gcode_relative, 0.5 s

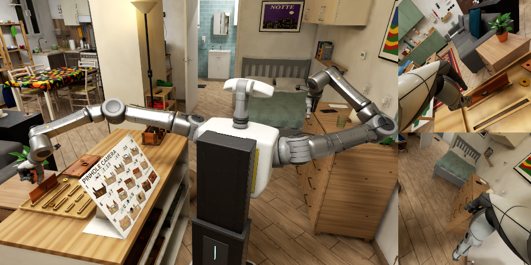R 546 -238 327, 0 0 -100, 100 0 0, 104, tips 9 -10 133, 25 112 135, 7 113 135, -11 113 131. L -361 836 110, 0 0 -100, 26 -97 0, 8, tips 16 -33 134, 17 -67 135, 7 -47 80, -11 -44 71. Base. Camera -877 -261 808, 81 40 -42, 44 -90 0

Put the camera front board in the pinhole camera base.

T1 G91 G1 X-0.2 Y0.4 Z0.2
T2 G91 G1 X0.1 Y0.8 Z-24.2 A0.0 B0.0 C0.0 S7.8
